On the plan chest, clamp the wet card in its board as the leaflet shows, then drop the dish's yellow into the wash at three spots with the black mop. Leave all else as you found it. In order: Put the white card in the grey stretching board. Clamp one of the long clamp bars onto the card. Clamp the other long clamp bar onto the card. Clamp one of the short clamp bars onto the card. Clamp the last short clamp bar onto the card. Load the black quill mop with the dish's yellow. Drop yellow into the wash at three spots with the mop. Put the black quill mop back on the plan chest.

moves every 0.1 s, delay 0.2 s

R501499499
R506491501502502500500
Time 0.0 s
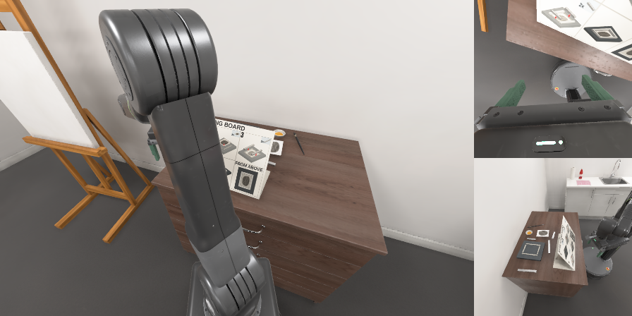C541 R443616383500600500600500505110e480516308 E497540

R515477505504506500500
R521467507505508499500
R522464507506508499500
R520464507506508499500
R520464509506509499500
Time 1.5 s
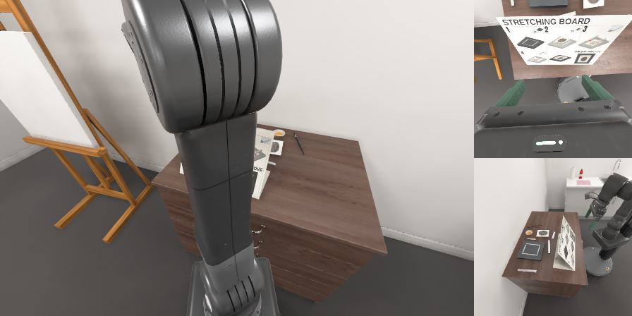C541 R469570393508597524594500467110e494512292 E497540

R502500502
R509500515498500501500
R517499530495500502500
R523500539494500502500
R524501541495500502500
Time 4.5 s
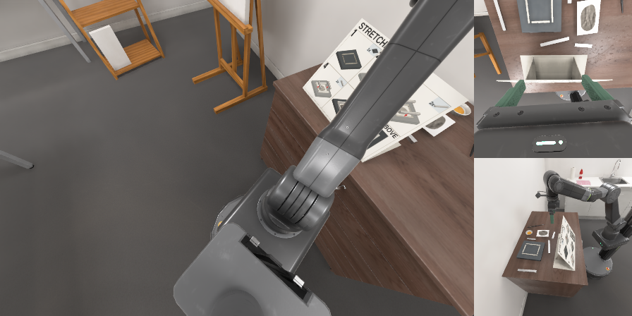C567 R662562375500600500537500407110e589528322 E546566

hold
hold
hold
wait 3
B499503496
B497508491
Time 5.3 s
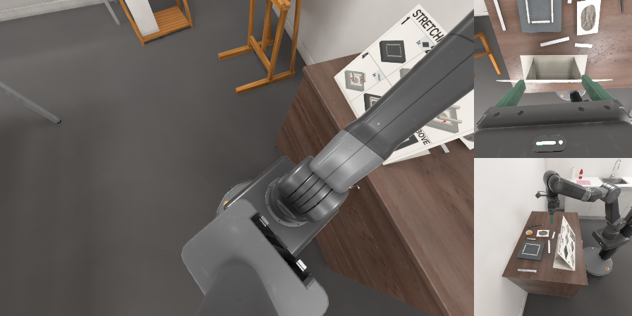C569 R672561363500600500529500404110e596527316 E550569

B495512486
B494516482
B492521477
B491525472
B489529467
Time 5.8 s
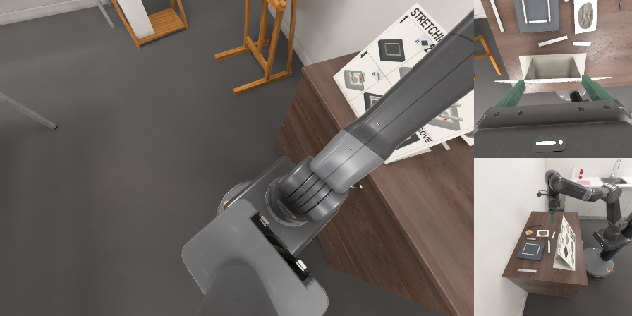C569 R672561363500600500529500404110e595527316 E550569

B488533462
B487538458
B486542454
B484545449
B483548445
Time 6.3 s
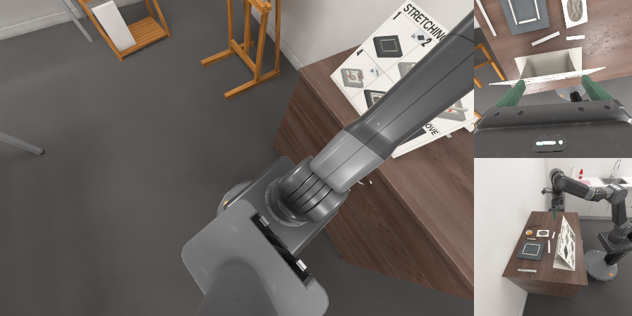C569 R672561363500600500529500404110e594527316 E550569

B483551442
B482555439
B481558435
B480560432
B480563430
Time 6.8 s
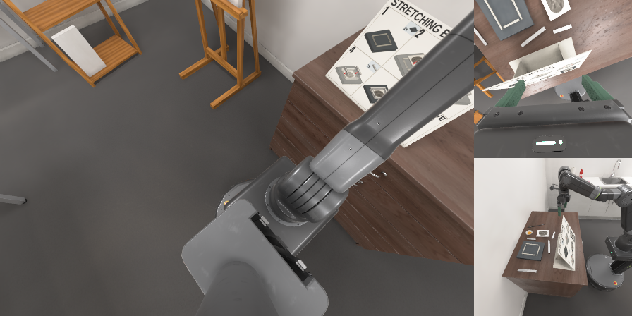C569 R672561363500600500529500404110e594527316 E550569

B479565427
B479567425
B478568423
B478570422
B477571420
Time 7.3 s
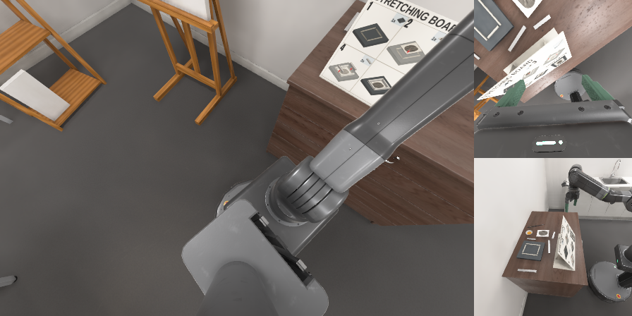C569 R672561363500600500529500404110e596527316 E550569

B477572420
B477573419
B478573419
B478573418
B477572419
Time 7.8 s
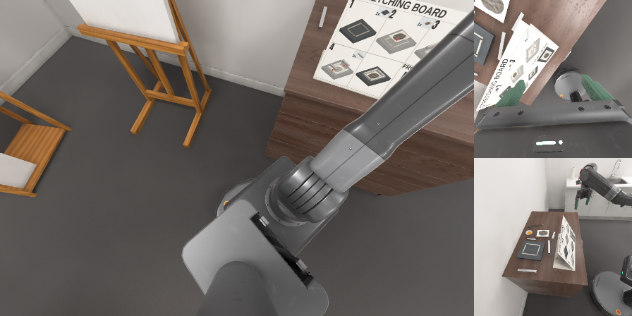C569 R672561363500600500529500404110e594528317 E550569

B477572420
B477571421
B478570422
B479568424
B479566425
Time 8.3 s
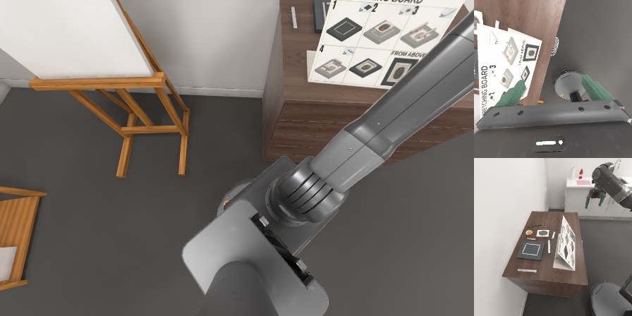C569 R672561363500600500529500404110e595528316 E550569

B479564427
B480562430
B481560434
B481557436
B482554439
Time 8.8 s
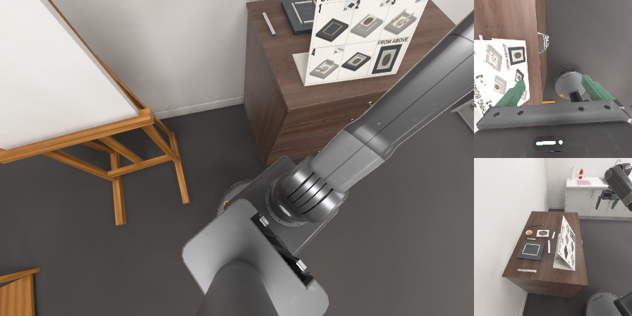C569 R672561363500600500529500404110e596528316 E550569

B483551443
B484547447
B485543451
B486540455
B487536459
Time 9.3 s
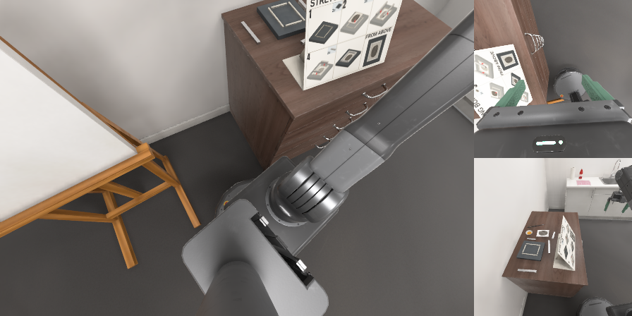C569 R672561363500600500529500404110e596528316 E550569

B488532463
B489528468
B491524473
B493520478
B495515483
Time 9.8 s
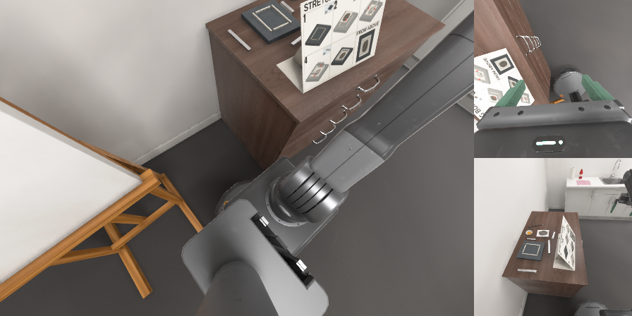C569 R672561363500600500529500404110e596527316 E550569

B496511487
B497506492
hold
hold
hold
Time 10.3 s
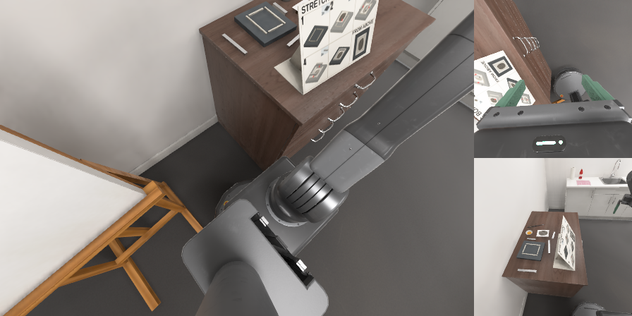C569 R672561363500600500529500404110e596527316 E550569

hold
hold
B500501500
B500505500
B500512500
B501521500
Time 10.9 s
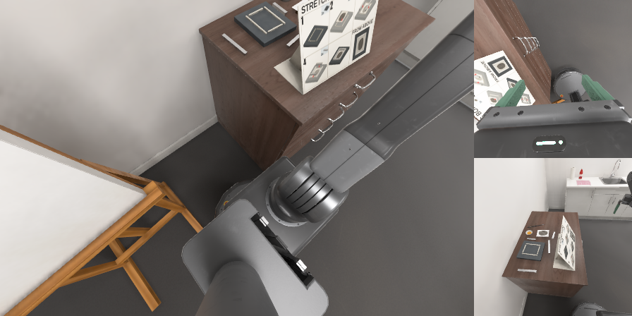C569 R672561363500600500529500404110e595527316 E550569

B501529500
B502536500
B502543500
B502549500
B502555500
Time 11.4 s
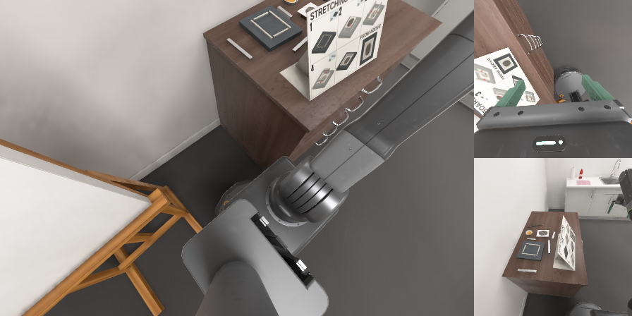C569 R672561363500600500530500404110e596527316 E550569

B502560500
B502564500
B503567500
B503570500
B503571500
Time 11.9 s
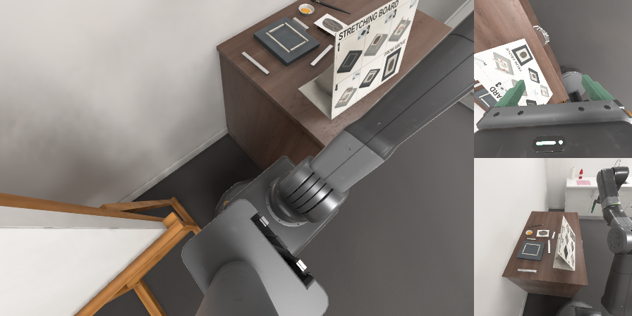C569 R672561363500600500530500404110e594527319 E550569

B503572500
B503572500
B502571500
B502569500
B502566500
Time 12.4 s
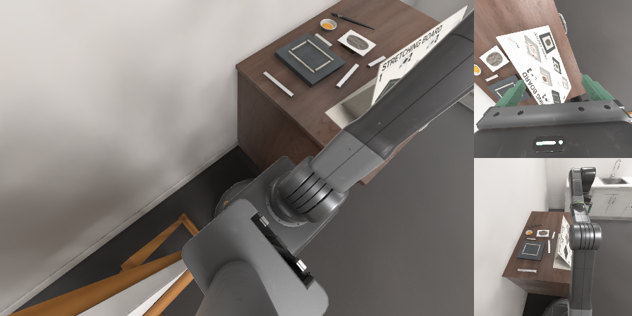C569 R672561363500600500529500404110e594527319 E550569

B503563500
B503558500
B502553500
B501547500
B501540500
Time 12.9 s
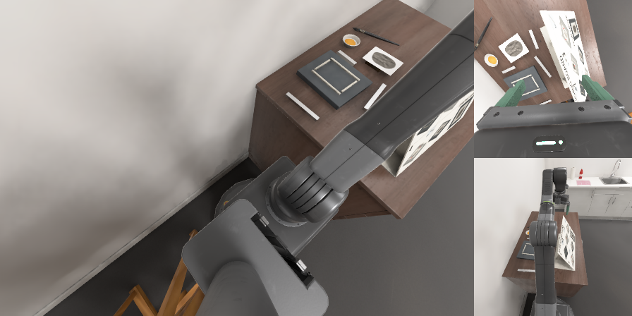C569 R672561363500600500529500404110e596527316 E550569

B501533500
B501525500
B501518500
B501510500
hold
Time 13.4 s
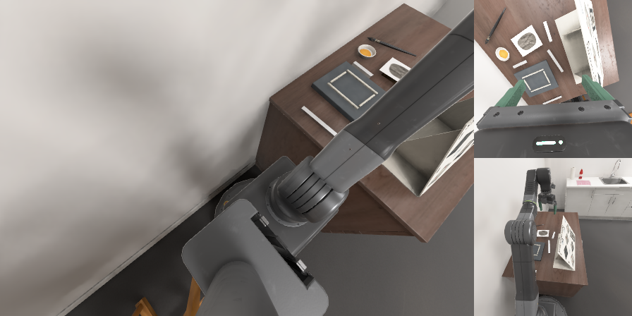C569 R672561363500600500529500404110e596527315 E550569

hold
hold
hold
hold
E493494
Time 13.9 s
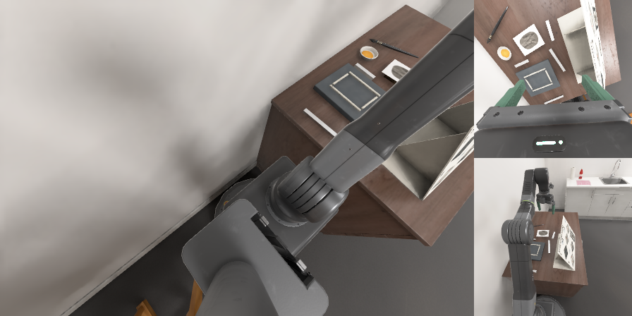C569 R672561363500600500529500404110e596527316 E550569

E471473
E440443
E414418
E405409
E418422
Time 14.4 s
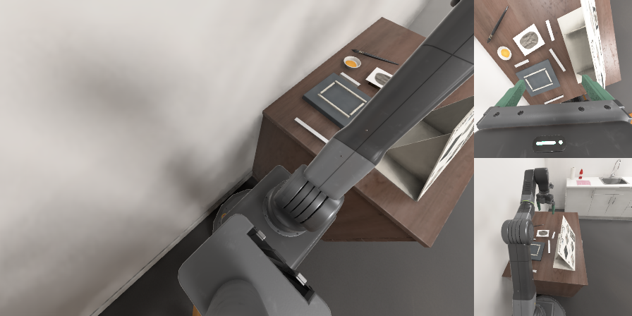C564 R658563378500600500539500408110e587529324 E544563

E448450
hold
hold
hold
hold
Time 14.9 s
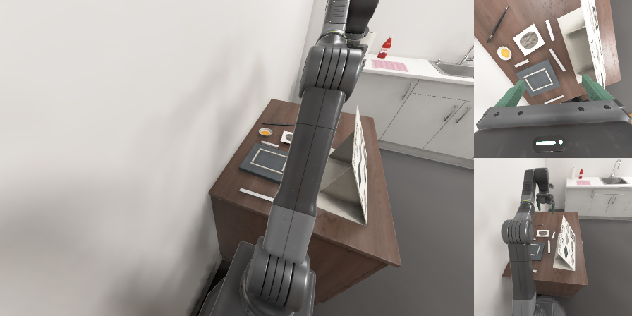C543 R593570422500600500571500429110e547536345 E523543

hold
hold
R494507498500492500500
R487514498500485500500
R484517497500482500500
R484518498500481500500
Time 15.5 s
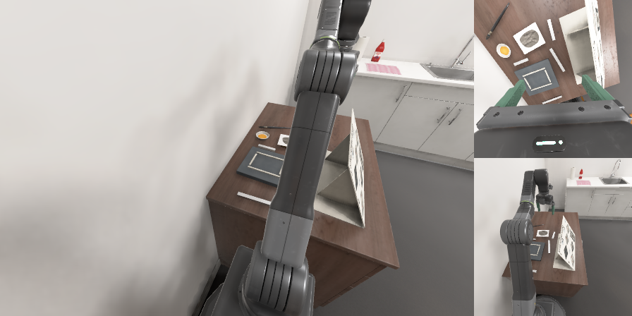C543 R588573423500600500578500438110e544534344 E522542

R485518498500481500500
R485517498500481500500
R485516498500481500500
R485517498500482500500
R484517498501482500500
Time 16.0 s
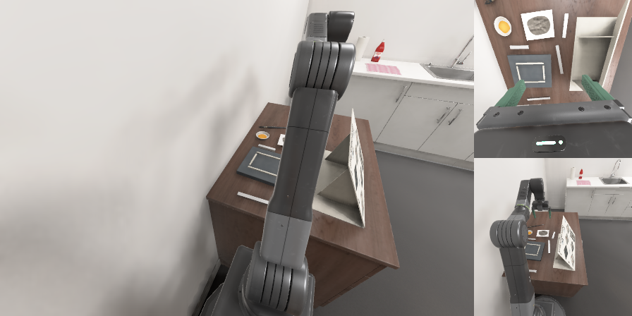C543 R581582422500600500594500466110e540531340 E522542

R485517498501482500500
R485516497500482500500
R484516497500481500500
R484517498500481500500
R485518498500482500500
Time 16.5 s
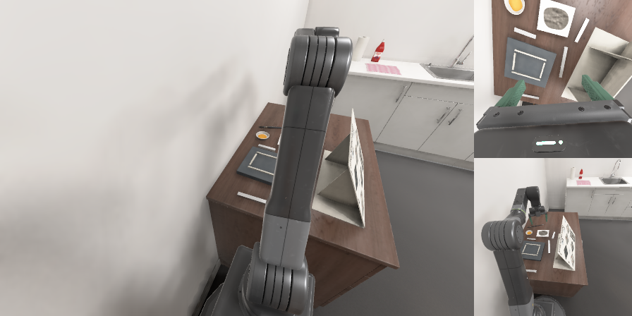C543 R572593422500600500600500503110e535528337 E522542

R485518498500482500500
R484517498500481500500
R484517499500481500500
R485517499500482500500
R485517498500482500500
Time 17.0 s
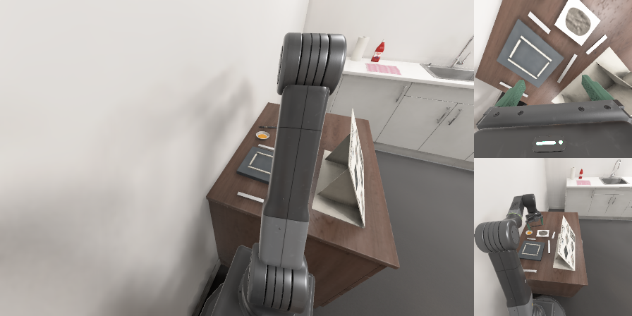C543 R564602422500600500594500534110e533527336 E522542

R486516497500482500500
R485517497501482500500
R485517498501481500500
R485517498500481500500
R484517498500482500500
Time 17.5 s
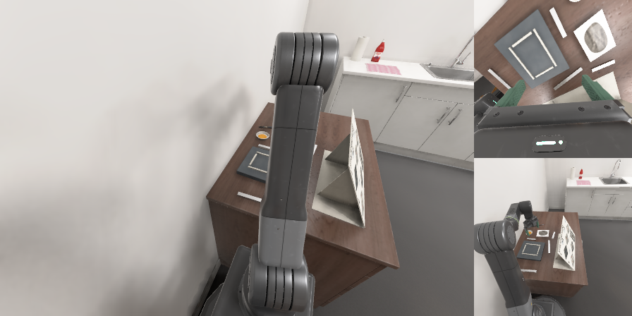C543 R556612421500600500574500567110e529527336 E522542

R485518498500482500500
R485517498500482500500
R486517498500481500500
R487516498500483500500
R492510498500489500500
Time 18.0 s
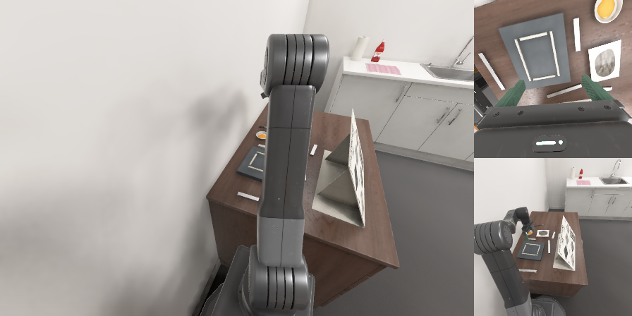C543 R548622421500600500547500588110e526528338 E522542

hold
hold
hold
hold
hold
hold
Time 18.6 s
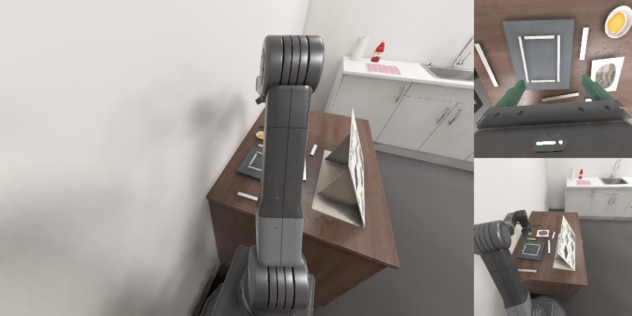C543 R545625421500600500538500592110e525528339 E522542

R500498498
hold
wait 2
R513506511
R525511522500499501500
R530515528
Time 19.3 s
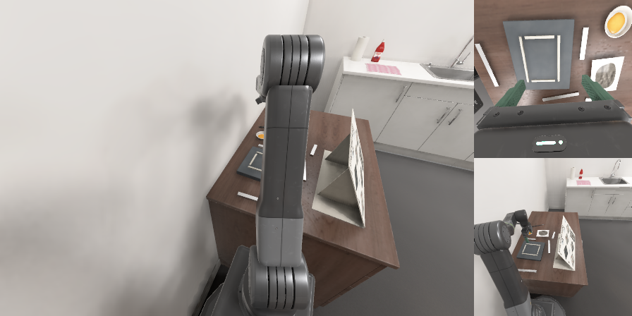C542 R547625423501600500538500592110e526529341 E522542

R529514528500498500500
R529515527
R527514525501499500500
R517509516501499500500
hold
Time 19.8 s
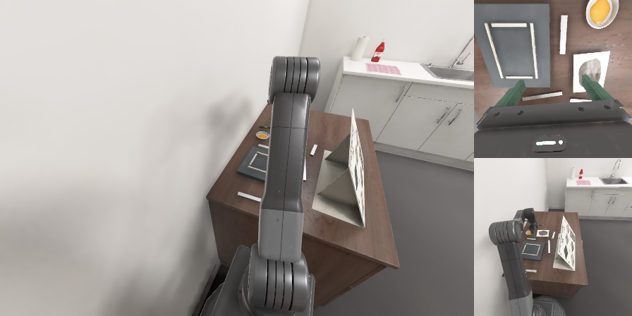C543 R563634437499600499536501593110e534543355 E522542

R500498499
hold
R502501501
R509510510
R517519521
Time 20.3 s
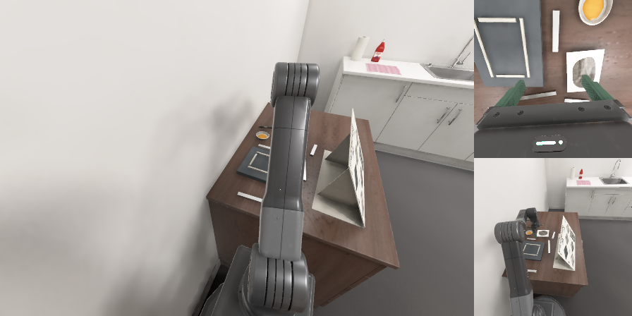C543 R565635439500600500535500594110e535544357 E522542

R522524526
R523523526
R522522525501500499500
R520521524
R514519517
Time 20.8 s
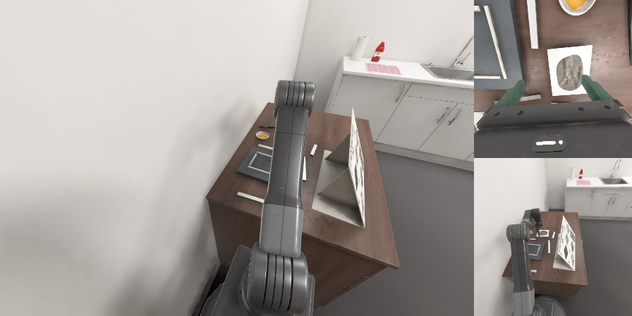C543 R576646452500600500535500594110e541562370 E522542

R508517508
R504516504
R504516503
R503510502
hold
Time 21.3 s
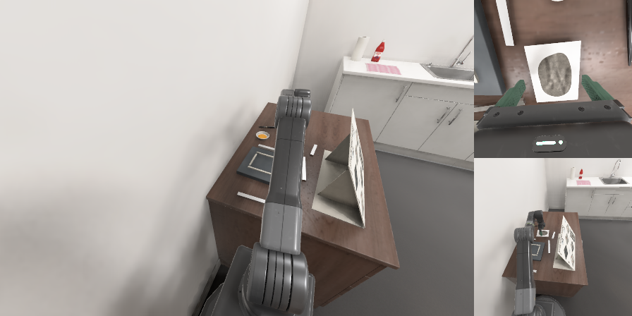C543 R580655457500600500535500594110e544572375 E522542

hold
R500499498
hold
R500500499
R500503499
R500507499
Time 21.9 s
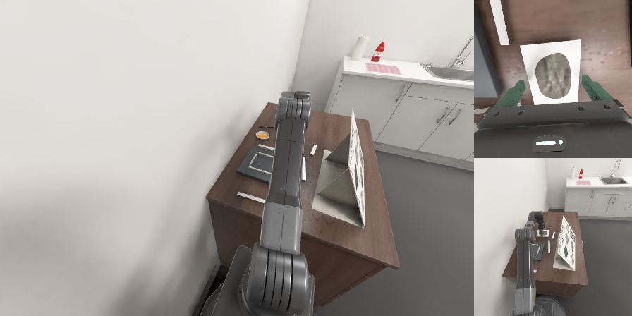C543 R581657458500600500535500594110e545574376 E522542

R501508500
R501507500
hold
hold
R500499499
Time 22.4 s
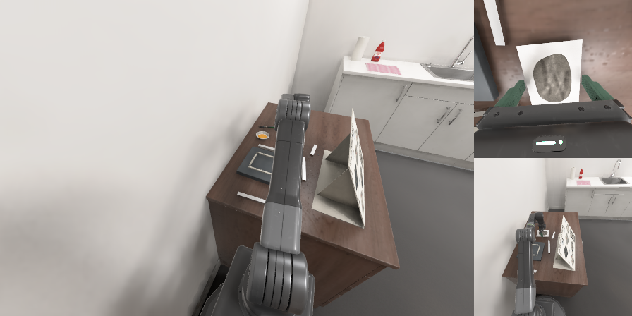C543 R581661458500600500535500594110e545576376 E522542

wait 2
R500500499
R500501498
R500502498
R500502499
R499503499
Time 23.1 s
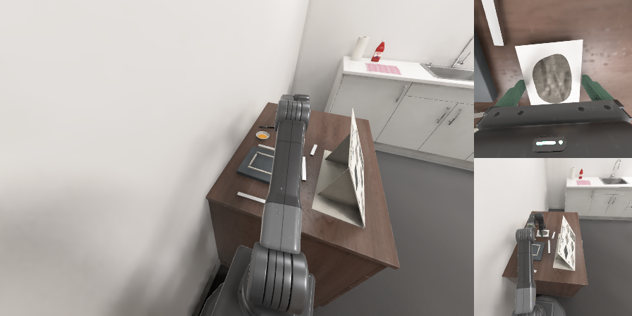C543 R581662458500600500535500594110e545576376 E522542

R499503499
hold
hold
hold
R500499499500500500497
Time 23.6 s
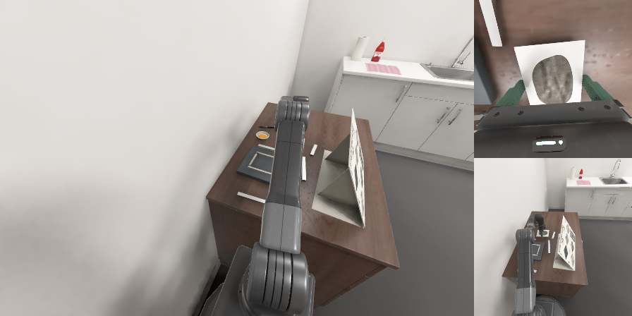C543 R581663458500600500535500594110e545576377 E522542

hold
hold
R500499499500500500497
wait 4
R500494499
R499489498
R496485493
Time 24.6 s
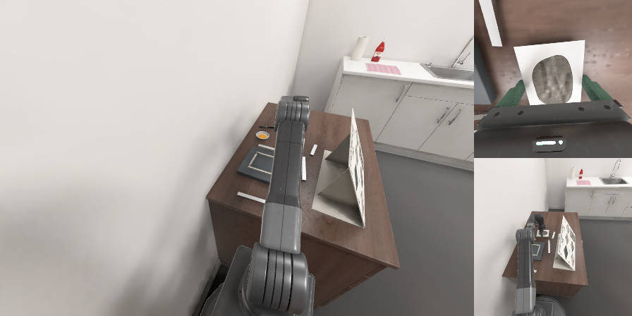C543 R581662458500600500535500594108e545576377 E522542

R493485488
R491484486501501501500
R491485487
R494490491
hold
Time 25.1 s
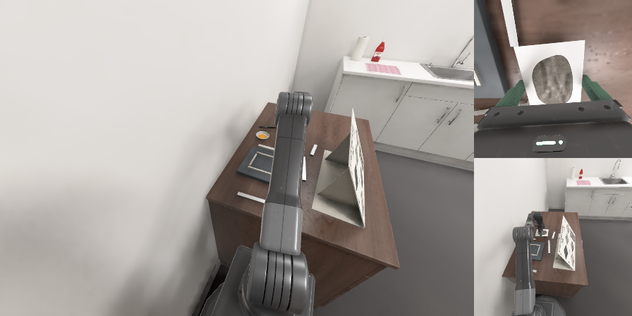C543 R577655453500600501536499593108e543566372 E522542

hold
hold
R487499485500501500500
R475500471500502500500
R469499464500502499500
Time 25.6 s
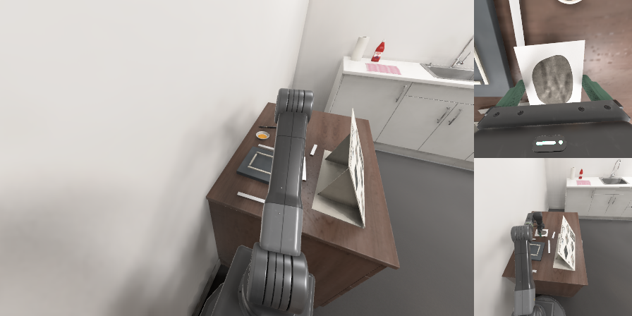C543 R576654452500600501536499593108e542565371 E522542

R471500464499503499500
R470500465499503500500
R471500466
R470499466500502500500
R471499465499503500500
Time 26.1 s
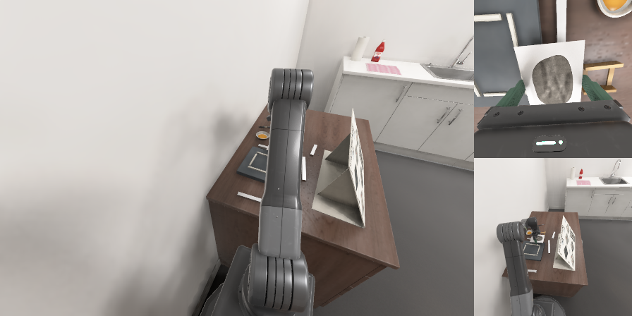C543 R559655432500600500541499591108e532546359 E522542

R471498464
R472499466500502500500
R479501475
R487504485
R492506490
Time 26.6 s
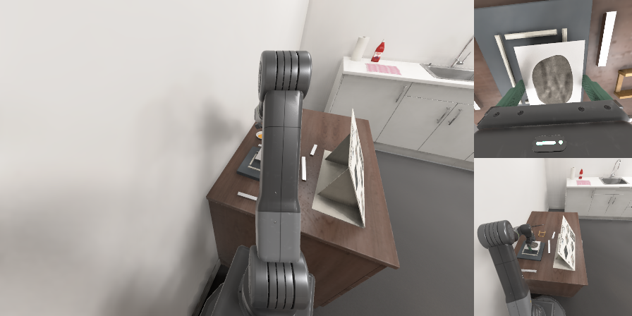C542 R545655417501600500544499590108e526536350 E522542

R492505490
R495502493
hold
hold
hold
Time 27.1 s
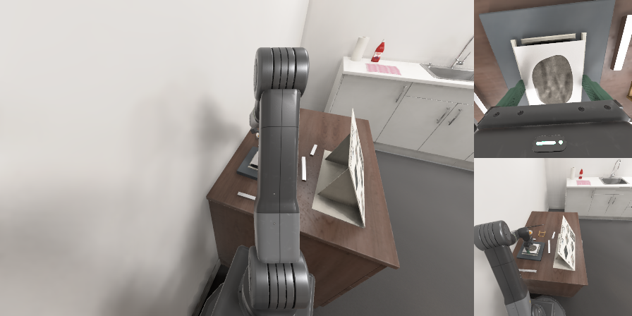C543 R541657412501600500544500590108e523535347 E522542

R500499499
R500500499
R499502499
R499504499
R499505499
R500503498
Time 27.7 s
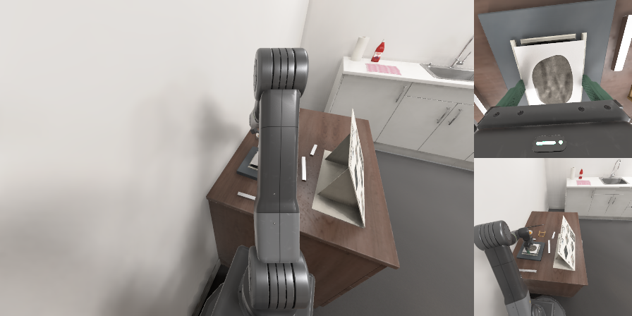C543 R540658413501600500544500590108e523535348 E522542

hold
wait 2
R500500500
R500501500
R500499499
hold
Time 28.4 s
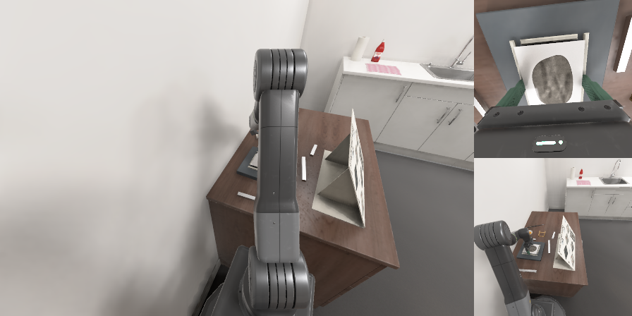C543 R540659412501600500544500590108e523535349 E522542

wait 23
R501499499500500500494
hold
hold
R500500499
hold
hold
hold
hold
hold
hold
hold
hold
R500499499500500500514
hold
hold
